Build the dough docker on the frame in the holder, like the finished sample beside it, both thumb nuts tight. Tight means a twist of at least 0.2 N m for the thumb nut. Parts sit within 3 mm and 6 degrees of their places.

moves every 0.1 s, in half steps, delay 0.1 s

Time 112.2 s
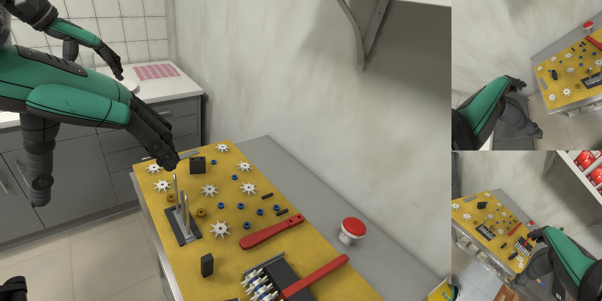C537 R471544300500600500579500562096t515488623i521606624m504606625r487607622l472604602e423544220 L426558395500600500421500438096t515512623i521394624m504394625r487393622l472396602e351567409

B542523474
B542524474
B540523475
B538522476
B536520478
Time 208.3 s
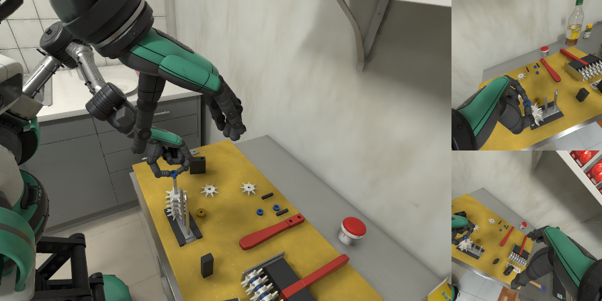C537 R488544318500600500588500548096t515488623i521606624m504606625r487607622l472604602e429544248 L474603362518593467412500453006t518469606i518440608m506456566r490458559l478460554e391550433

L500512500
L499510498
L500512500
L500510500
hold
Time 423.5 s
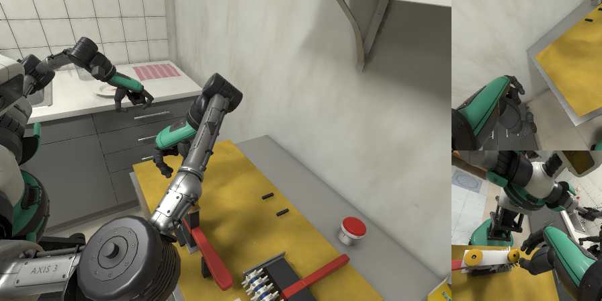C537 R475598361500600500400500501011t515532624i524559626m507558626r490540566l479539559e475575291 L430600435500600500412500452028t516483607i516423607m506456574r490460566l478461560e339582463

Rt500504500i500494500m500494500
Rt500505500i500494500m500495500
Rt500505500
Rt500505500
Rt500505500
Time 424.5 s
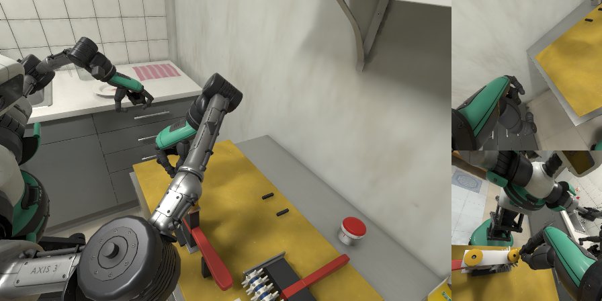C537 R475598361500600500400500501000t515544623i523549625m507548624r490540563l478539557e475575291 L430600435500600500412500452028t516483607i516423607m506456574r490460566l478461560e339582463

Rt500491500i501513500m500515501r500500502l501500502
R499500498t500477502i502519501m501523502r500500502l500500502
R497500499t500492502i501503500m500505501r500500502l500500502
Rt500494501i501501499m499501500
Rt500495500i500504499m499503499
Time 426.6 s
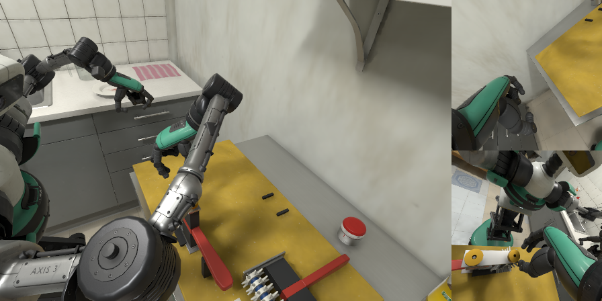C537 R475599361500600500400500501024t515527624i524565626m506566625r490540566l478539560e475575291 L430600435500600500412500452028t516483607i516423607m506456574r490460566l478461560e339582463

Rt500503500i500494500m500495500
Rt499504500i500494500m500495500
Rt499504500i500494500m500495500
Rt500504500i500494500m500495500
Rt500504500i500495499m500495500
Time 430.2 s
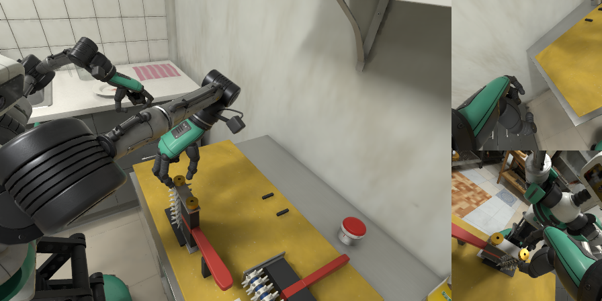C537 R478599355500600500411500454029t515525624i524569626m506569625r490540566l479539559e459547299 L430600435500600500412500452028t516483607i516423607m506456574r490460566l478461560e339582463

Rt500504500i500494500m500495500
Rt500505500i500499500m500495500
Rt500505499i499497499m500498499
Rt501512496i499493497m500495497r500500498l500500498
Rt501514496i499492498m499494497r500500497
Rt501513496r500500497l501500497
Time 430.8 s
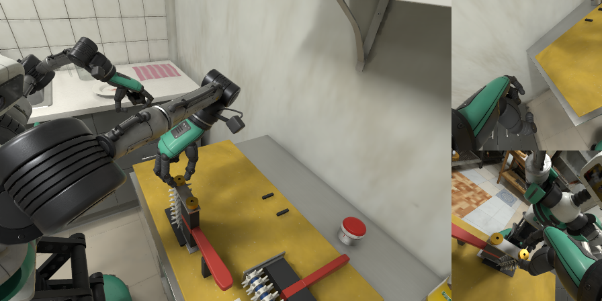C537 R478599355500600500411500454020t515529624i524564626m507564625r490540565l479539559e459547299 L430600435500600500412500452028t516483607i516423607m506456574r490460566l478461560e339582463

Rt501513496i498491498m500493498r500500497
Rr500500497l501501498
Rr500500497l500500498
hold
Rr500501497l500500498
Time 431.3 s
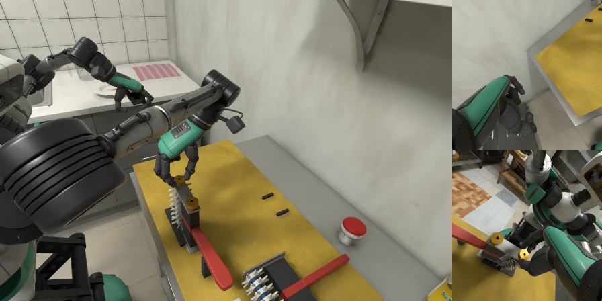C537 R478599355500600500411500454019t516530624i524563626m506563625r490540560l479539554e459547299 L430600435500600500412500452028t516483607i516423607m506456574r490460566l478461560e339582463

R497500504
R496500509e505506502
R493500513r499501498l500501498e508510503
R493498513t500516495i498490497m499493497e508510503
R493498513t500518494i498489496r500501499e506508504
R493498513t500519493i498488496m500492496r500502499l500501499e506508504
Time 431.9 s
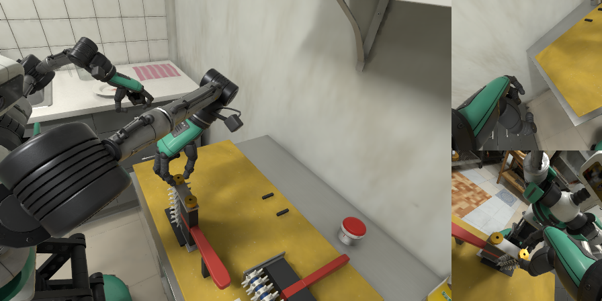C537 R477599357500600500411500454018t516530624i524563626m506563625r490541557l478541551e460548300 L430600435500600500412500452028t516483607i516423607m506456574r490460566l478461560e339582463

R493498513t501519494e507508505
R493498513e507508505
R492498511e506508504
R492500511e506510504
R494498510e505508502
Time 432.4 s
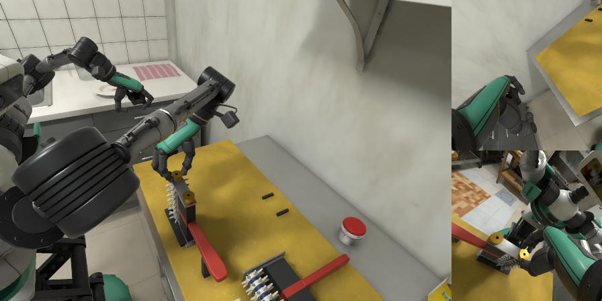C537 R476599360500600500411500454018t516530624i525563626m506563625r490543556l478542551e462550301 L430600435500600500412500452028t516483607i516423607m506456574r490460566l478461560e339582463

R495498512e505508506
R495498512e506508508
R496500509e505508506
hold
R498500501
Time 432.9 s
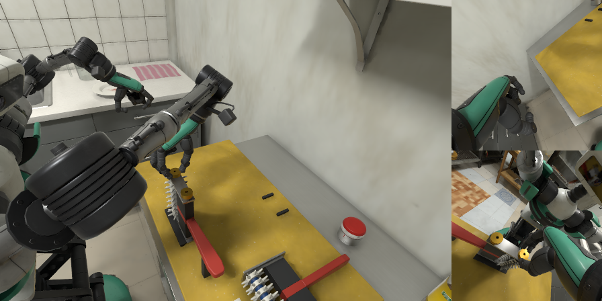C537 R475599362500600500411500454018t516530624i525563626m506563625r490543556l478542551e463552302 L430600435500600500412500452028t516483607i516423607m506456574r490460566l478461560e339582463

hold
hold
R499498503
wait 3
Rt501527489i497484494m499488495
Rt502530488i496483494m499487495
R498500501500502500500t502531487i496482493m499486494e507508496
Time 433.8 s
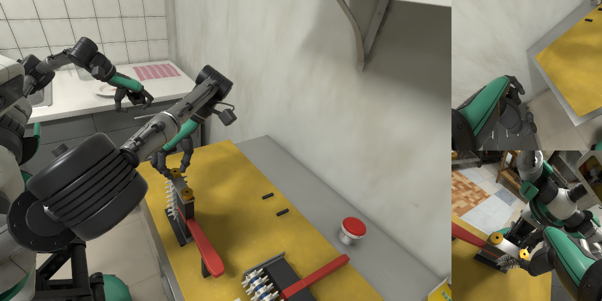C537 R475599362500600500411500454018t516530624i525563626m506563625r490543556l478542551e463553302 L430600435500600500412500452028t516483607i516423607m506456574r490460566l478461560e339582463

R498498501500510500500e511514490
R499498503500518500500
R499500503500522500500
R497498504500524500500e507508483
R497498504500524500500
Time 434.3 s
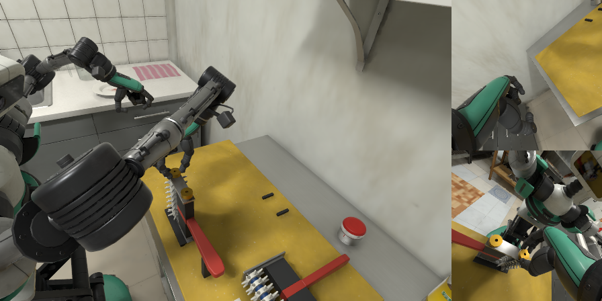C537 R475599362500600500407500464017t513531624i524563625m505562625r490543556l478542551e465555300 L430600435500600500412500452028t516483607i516423607m506456574r490460566l478461560e339583463

R497500504502524499500e507510479
R497500504502516499500
R498498505t508530488
hold
Rt510530488
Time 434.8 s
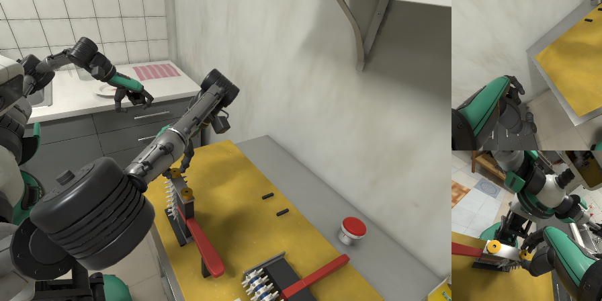C537 R475599362500600500402500478016t511531624i524562625m505563625r490543556l478542551e466557296 L430600435500600500412500452028t516483607i516423607m506456574r490460566l478461560e339582463

R498500505500502500500t510532486i496481493m500485493
R497500504500510500500t510534485m500484493
R497498504500518500500i496480492e505510484
R496498502500524500500t511534485
R498498501500524500500t510535484
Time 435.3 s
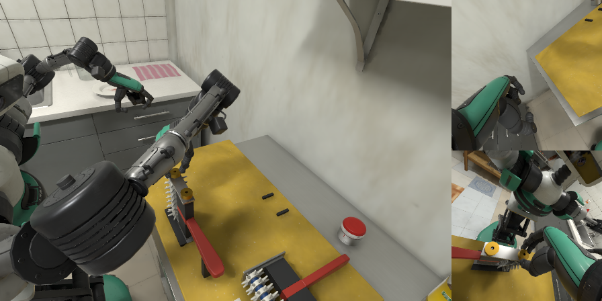C537 R475599362500600500401500486016t512531624i524563625m507562625r490543556l478542551e467557295 L430600435500600500412500452028t516483607i516423607m506456574r490460566l478461560e339582463

R498498501502524499500
R497500499502522499500e506512477
R499498498500514500500t512535484
R500498500
Rt515535484
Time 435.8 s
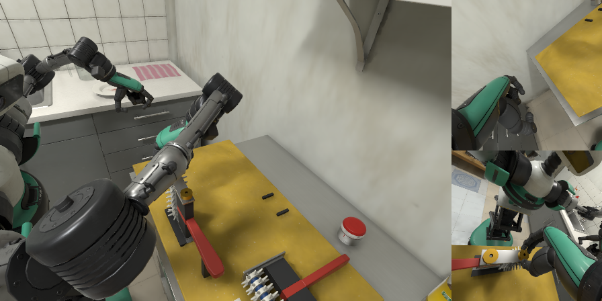C537 R475599362500600500400500502016t510531624i523562625m507562625r490543556l478542551e468560290 L430600435500600500412500452028t516483607i516423607m506456574r490460566l478461560e339582463

hold
R500500500500502500500t516536483
R500500500500510500500
R500498500500518500500
Re502508486
Rt517537482i497480492m498484492
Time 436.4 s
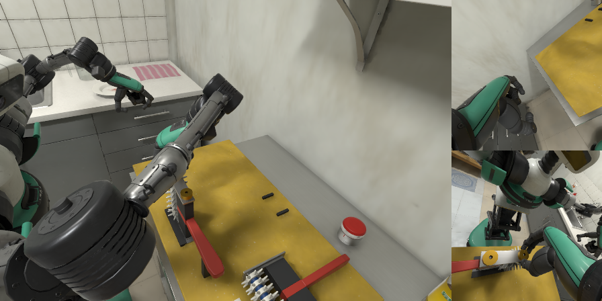C537 R475599362500600500400500508016t510531624i524562625m507562625r490543556l478542551e468560289 L430600435500600500412500452028t516483607i516423607m506456574r490460566l478461560e339582463

R500500500500498500500e497494504
Re497492504
Rt516534483i494476490m501488494
Ri493474489m501491495
hold
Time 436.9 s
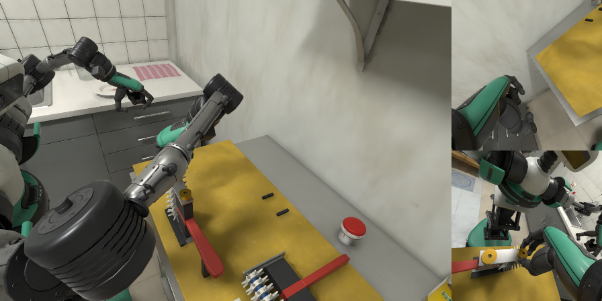C537 R475599362500600500400500508013t513533623i525564626m505557623r490543556l478542551e468560289 L430600436500600500412500452028t516483607i516423607m506456574r490460566l478461560e339582463

R501498497500500500500
R498498492t511532484i504475490m500497499
Rt509532484m500501501
Rt507530486m500497499
Rt504528487i493474489m500496498
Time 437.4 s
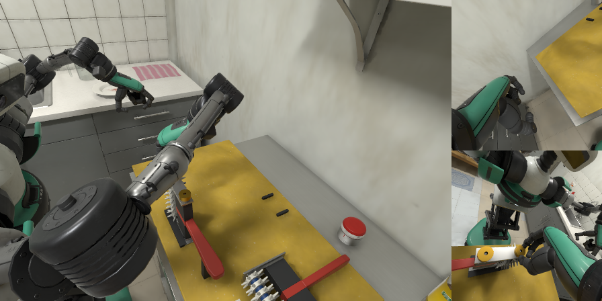C537 R475599364500600500400500508007t520536623i526565626m505551620r490543556l478542551e468560290 L430601436500600500412500452028t516483607i516423607m506456574r490460566l478461560e339582463

hold
Rt506529486i496472489m500496499
Rt501530485i504481493
Rt499522490i504485495m500504503r500499501l500500501
Rt499499500i504499499m501516506r500500503l501498503
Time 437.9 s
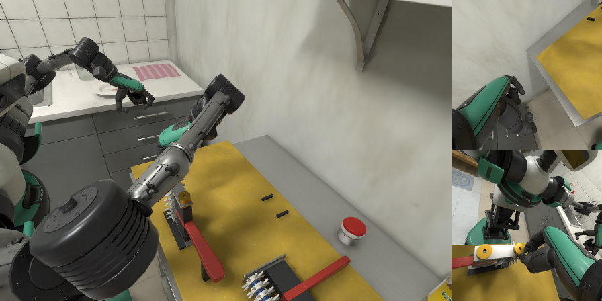C537 R475599363499600500400499509000t518545620i518557624m505544618r490543556l478542551e468560289 L431601436500600500412500452028t516483607i516423607m506456574r490460566l478461560e339582463

R500498487t498473506i502515501m501525507r500499506l501498505
Rt498469506i503517501m501521505r500498506l501498507
R504490489t499470506i503516501m501515502r500499504
R503474496500500500500t500485502i501506500l500500504
R504456489500508500500t500496500i500501500r500500502
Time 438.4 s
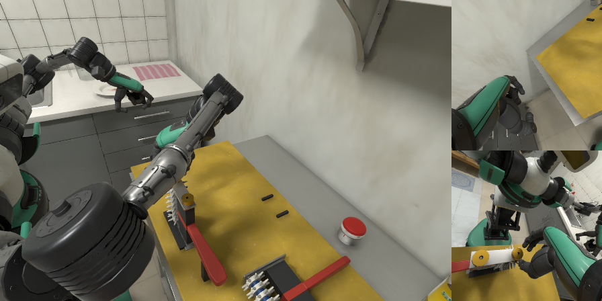C537 R475598361500600500400500508033t515523624i524572625m506570625r490541563l479539558e468560288 L430600435500600500412500452028t516483607i516423607m506456574r490460566l478461560e339582463

R507450474500516500500t500501500r500500502l500500501e487484475
R512452453500534500500e486492446
R517462440500552500500r500499501e489512420
R519470435500564500500r500499501
R516476438500568500500e482528406
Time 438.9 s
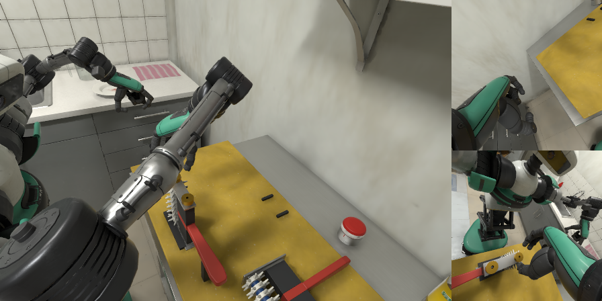C537 R477587353500600500405500532038t515520624i524573625m507573625r490541565l478539560e465559278 L430601436500600500412500452028t516483607i516423607m506456574r490460566l478461560e339582463

R514478444500570500500e478530412
R514480448500570500500e473532420
R516482447500572500500e472538427
R515482445500572500500e476546434
R516482443500570500500
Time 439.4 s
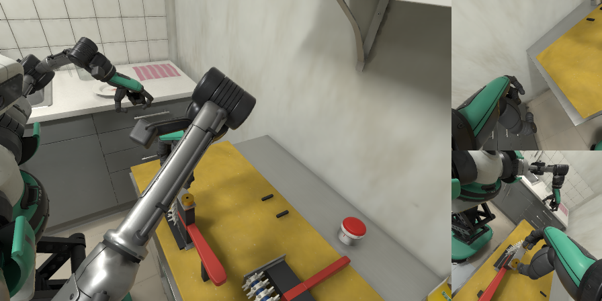C537 R482581338500600500443500582038t515520624i524573625m507573625r490540566l479539560e459567256 L430601435500600500412500452028t516483607i516423607m506456574r490460566l478461560e339582463

R517484440500570500500
R516486438500566500500
R516488438500562500500
R515490445500550500500
R511490456497534499500e489526483
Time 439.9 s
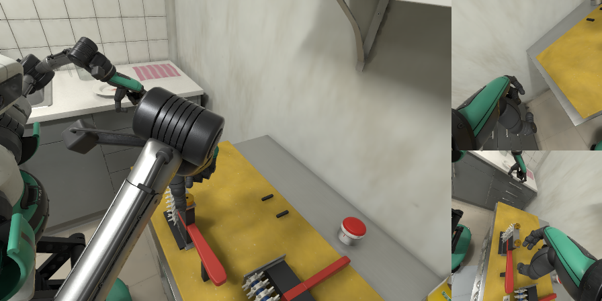C537 R486578322500600501501499600038t515520624i524573625m507573625r490540566l479539560e451578242 L430600435500600500412500452028t516483607i516423607m506456574r490460566l478461560e339582463

R508494471497520499500e499520494
R505496484498512501500e498510496
R503498492
hold
hold
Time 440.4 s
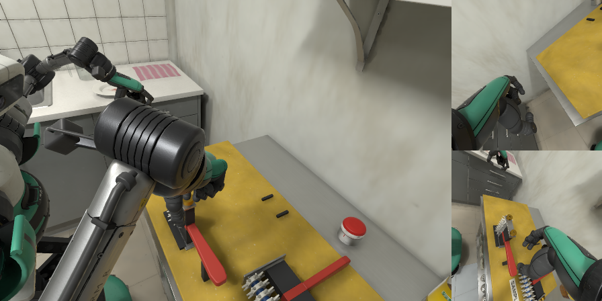C537 R488576315500600500520500598038t515520624i524573625m507573625r490540566l479539560e450582239 L430601435500600500412500452028t516483607i516423607m506456574r490460566l478461560e339582463

hold
R514522488500506500500t500504500i500497500m500497500
R531548473500516500500t500505500i500495500m500496500
R545572460500534500500t500505500m500496500
R550584452500552500500t500504500i500495500m500496500
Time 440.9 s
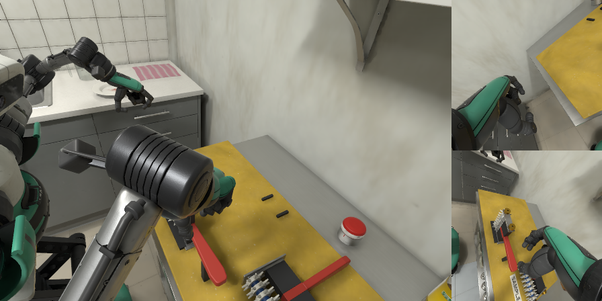C537 R492583311500600500528500596031t515524624i524570625m507570625r490540566l479539560e448585237 L430600435500600500412500452028t516483607i516423607m506456574r490460566l478461560e339582463

R553598453500568500500t500504500i500495500m500496500
R553604458499574498500t500504500i500495500m500496500
R543602469499570498500t500504500i500495500m500496500
R532594479499560498500t500504500i500495500m500496500
R518576491499542498500t500504500i500495500m500495500
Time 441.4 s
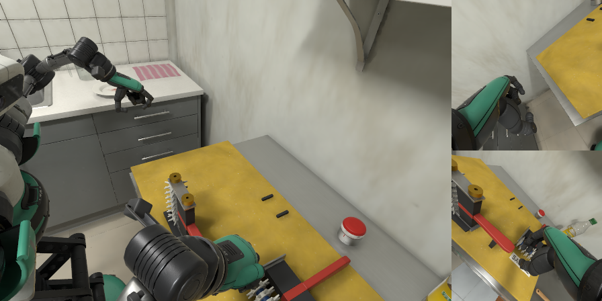C537 R505609301499600500577501563018t515530624i524562625m507564625r490540566l479539560e438599230 L430600435500600500412500452028t516483607i516423607m506456574r490460566l478461560e339582463

R507554501501526497500t500504500i500495500m500495500
R497530504t500504500i500496500m500495500
R495516503500506500500t500504500m500496500
R498506501t501509497i499495498m499496498r500500499l500500499
Rt500502500i500499500m500499500r500500501l501500500
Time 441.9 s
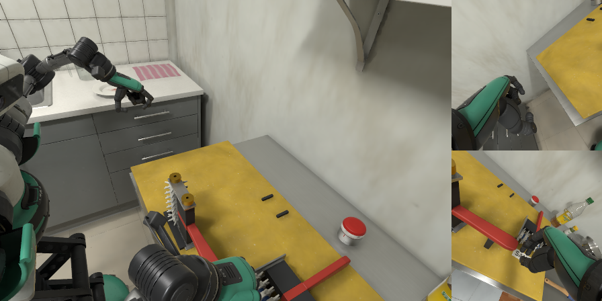C537 R506619301500600500587500549005t515537624i524556625m507557625r490540566l479539560e434602228 L430600435500600500412500452028t516483607i516423607m506456574r490460566l478461560e339582463

Rt500506498i499497499m500497499r500500499l500500499
Rt501514494i499493497m499493497r500500497l500500498
Rt499497501i500501501m500501501r500500501l500500501
R497498504t499494502i501503501r500500502l500500501
R494498505
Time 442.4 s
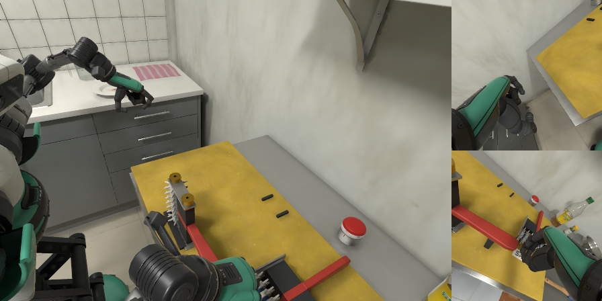C537 R506619301500600500587500549000t515542623i523554625m506554624r490540565l479539559e434602228 L430600435500600500412500452028t516483607i516423607m506456574r490460566l478461560e339582463

R493500508t500498501
R496500509
R496500509
R496498509
R494498510
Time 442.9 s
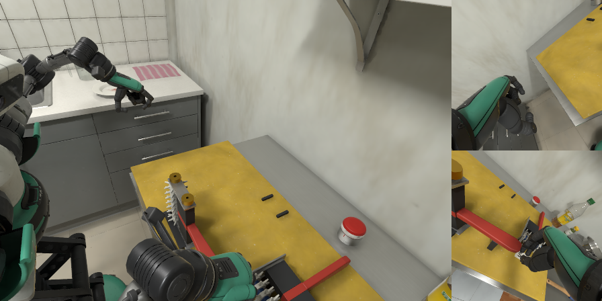C537 R505619303500600500587500549003t515538624i524555625m506556625r490540566l478539560e434602229 L430600435500600500412500452028t516483607i516423607m506456574r490460566l478461560e339582463

R494500510
R494500510
R493498508i500501501
hold
R497500504
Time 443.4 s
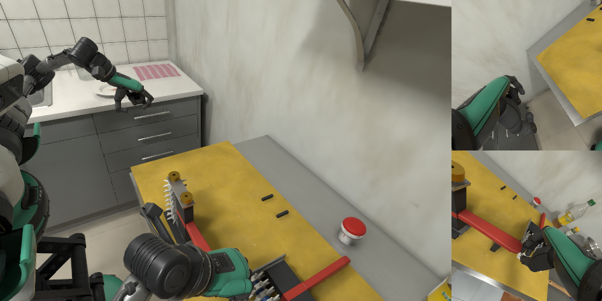C537 R504619305500600500587500549003t515538624i524555626m506556625r490540566l478539560e435601229 L430600435500600500412500452028t516483607i516423607m506456574r490460566l478461560e339582463

Ri500501500
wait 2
R497500504
hold
R498500505i501501500
R496500506
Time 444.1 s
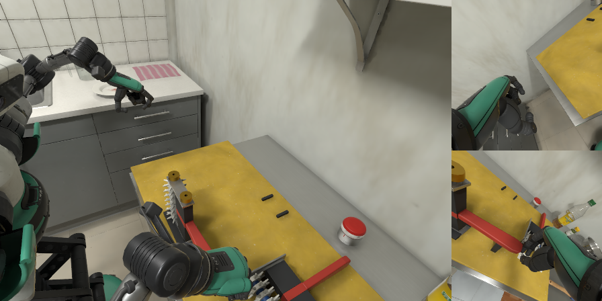C537 R503619305500600500587500549003t515538624i523556625m506556625r490540566l478539560e435601229 L430600435500600500412500452028t516483607i516423607m506456574r490460566l478461560e339582463

R496500506
R495500507
R498498501
R500498500
Ri501502501
hold
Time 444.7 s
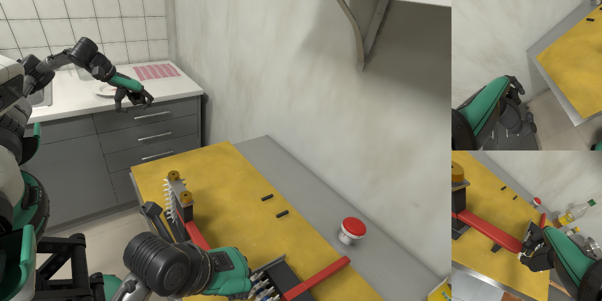C537 R504619305500600500587500549003t515538624i524556625m506556625r490540566l478539560e435601229 L430600435500600500412500452028t516483607i516423607m506456574r490460566l478461560e339582463

hold
Ri501501500
R501498497t500499500i501502500m500501500
R507496487
R514484479t500495500i500506500m500504500
R515462477t500490500i499509500m500510500
R510436475t500496500i499502500m500504500
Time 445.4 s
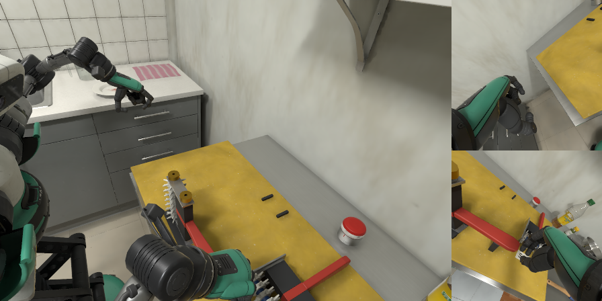C537 R505618303500600500587500549008t515536624i525559626m506558625r490540566l478539560e435601229 L430600435500600500412500452028t516483607i516423607m506456574r490460566l478461560e339582463

R502414472t500494500i499505500m500506500
R495402471t501491500i500508500m500509500
R489396474t500485500i500514500m500515500
R490404480t500483500i500516500m500517500
R491422487t500482500i500517500m500517500
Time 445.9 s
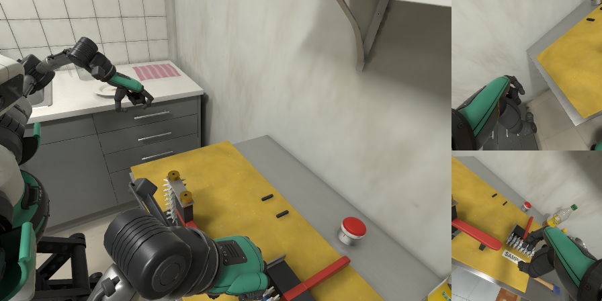C537 R505596296500600500587500549036t515522625i524572626m507573625r490540566l478539560e439596231 L430600435500600500412500452028t516483607i516423607m506456574r490460566l478461560e339582463

R494448492
R498474496
hold
R500500500
hold
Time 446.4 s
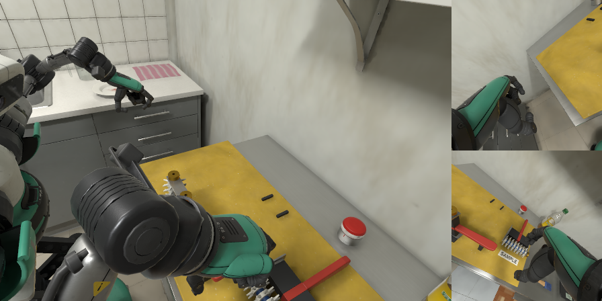C537 R504584294500600500587500549070t515504625i524589626m507589625r490540566l478539560e443592233 L430600435500600500412500452028t516483607i516423607m506456574r490460566l478461560e339582463

hold
hold
hold
hold
hold
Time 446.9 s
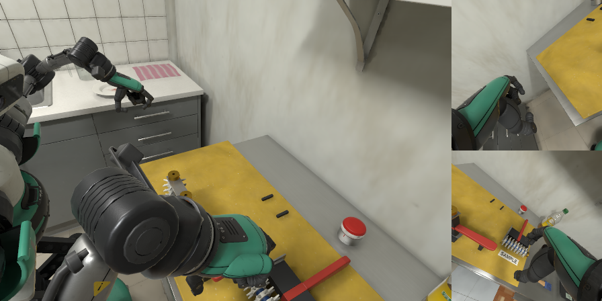C537 R504584294500600500587500549071t515504625i524589626m507589625r490540566l478539560e443592233 L430600435500600500412500452028t516483607i516423607m506456574r490460566l478461560e339582463

hold
hold
hold
hold
hold
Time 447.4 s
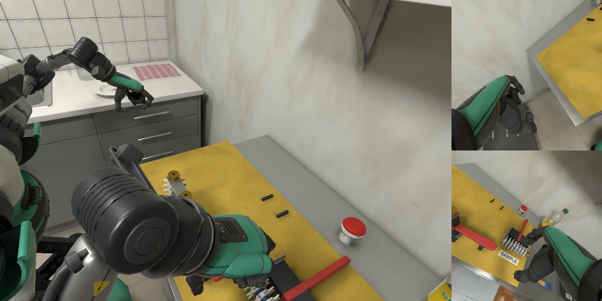C537 R504584294500600500587500549071t515504625i524589626m507589625r490540566l478539560e443592233 L430600435500600500412500452028t516483607i516423607m506456574r490460566l478461560e339582463

done
